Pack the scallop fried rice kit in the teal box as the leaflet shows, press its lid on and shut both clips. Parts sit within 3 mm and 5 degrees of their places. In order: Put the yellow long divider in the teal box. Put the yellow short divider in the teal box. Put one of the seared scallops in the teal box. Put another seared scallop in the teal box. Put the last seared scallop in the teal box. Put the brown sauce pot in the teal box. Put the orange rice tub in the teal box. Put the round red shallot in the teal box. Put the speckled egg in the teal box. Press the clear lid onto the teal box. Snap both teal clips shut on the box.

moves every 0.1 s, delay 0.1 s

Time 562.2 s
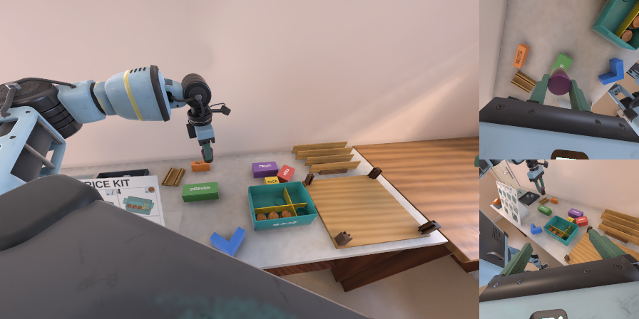C543 R599552293431550552560499580110e638565198 L477595357499600500533500406039e406537329

L559512488500506499500
L558513488500506499500
L557516488500506500500
L556518488501506500500
L554522487501506499500
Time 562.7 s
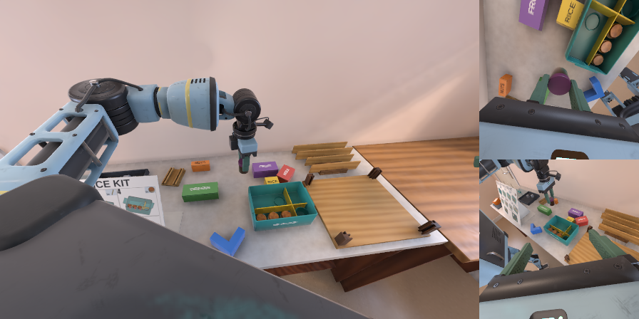C543 R599552293431550552560499580110e638565198 L509603351499600500522500403039e434540336

L553524486500506499500
L552525486500506500500e552512497
L551524485500506500500e551512493
L543519488501504499500e541511492
L530512492501502499500
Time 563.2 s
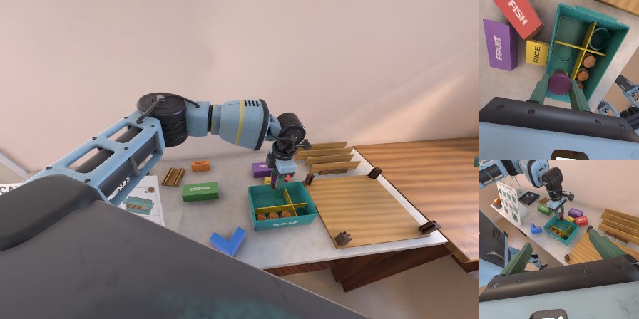C543 R599552293431550552560500580110e637565198 L536616343499600500512500401039e461547333

L515506496
L504502499
hold
hold
L499507501
